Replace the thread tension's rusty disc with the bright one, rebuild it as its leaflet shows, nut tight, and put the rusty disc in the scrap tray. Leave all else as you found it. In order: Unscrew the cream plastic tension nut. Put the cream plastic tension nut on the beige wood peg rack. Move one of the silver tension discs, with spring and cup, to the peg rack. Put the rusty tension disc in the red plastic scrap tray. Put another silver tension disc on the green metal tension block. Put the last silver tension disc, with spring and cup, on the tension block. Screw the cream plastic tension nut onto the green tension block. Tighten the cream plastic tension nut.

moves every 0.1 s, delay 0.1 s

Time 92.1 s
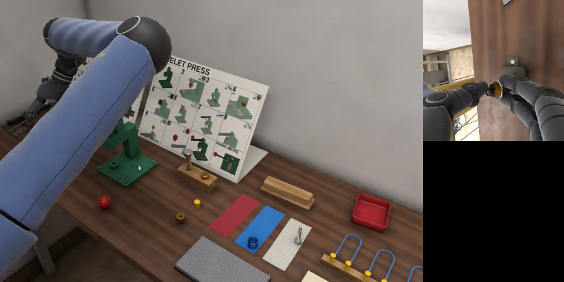C536 R360673500455582465559557558015t500480677i515518678m485518678e461576436

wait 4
R499500499
R499501499
R499501500
R498501500
R498501500
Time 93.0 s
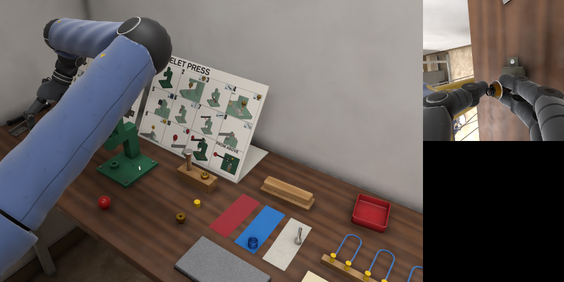C536 R360674500455582465559557557015t500480677i515518678m485518678e461577436

hold
hold
hold
hold
Rt500492500i500508500m500508500
Ri500509500
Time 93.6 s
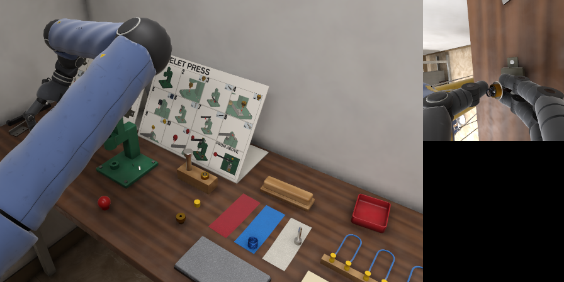C536 R359674501455582465559557558015t500480677i515518678m485518678e461577436

hold
hold
hold
Rm500501500
hold
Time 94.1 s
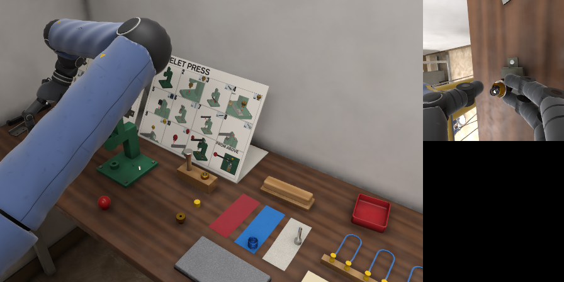C536 R359674501455582465559557557031t500473677i515526678m485526678e461577436

R499498499m500501500
hold
R499498500m500501500
hold
hold
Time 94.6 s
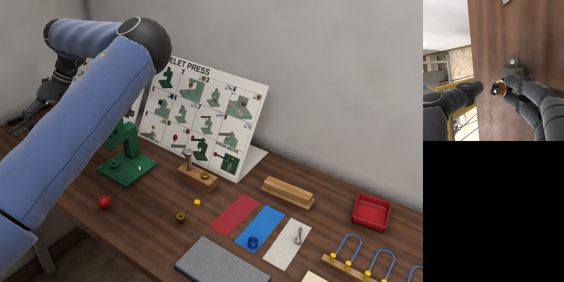C536 R359674501455582465559557558032t500473677i515527678m485527678e461577436

hold
Rm500499500
hold
hold
Rt500492500i500508500m500507500
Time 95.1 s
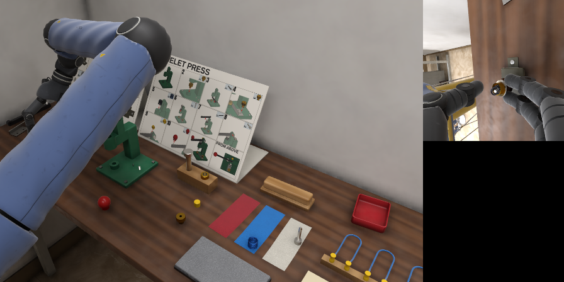C536 R359674501455582465559557557032t500473677i515527678m485527678e461577436

Rt500483500i500516500m500516500
hold
Rm500513500
Rm500505500
Rm500501500
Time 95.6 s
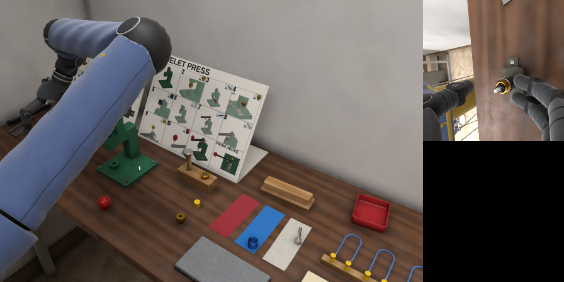C536 R359674501455582465559557558063t500456677i515542678m485542678e461577436

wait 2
R499499499501500498500
R499499499504500495500
R498500499506500492500
R498501499508500490500
R498502499509500489500
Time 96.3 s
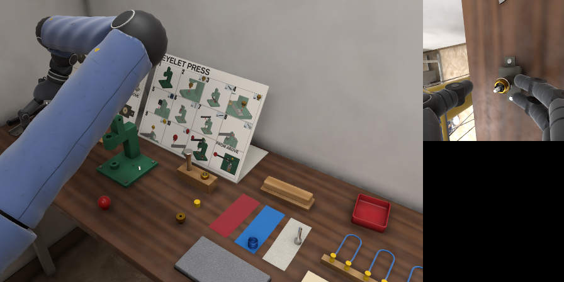C536 R360674501462588471563548561064t500456677i515542678m485543678e459573435

R497502498510500487500
R497503498510500486500
R497503498510500486500
R498503498510500487500
R498502497510500488500
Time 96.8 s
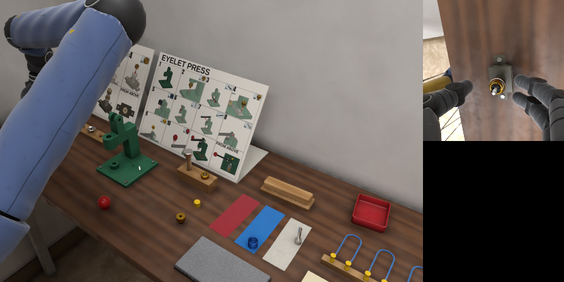C536 R359676500484598487571521567064t500456677i515542678m485543678e450561434

R498502498509500489500
R497502498507500490500
R497501498504500493500
R498499499502500497500
hold
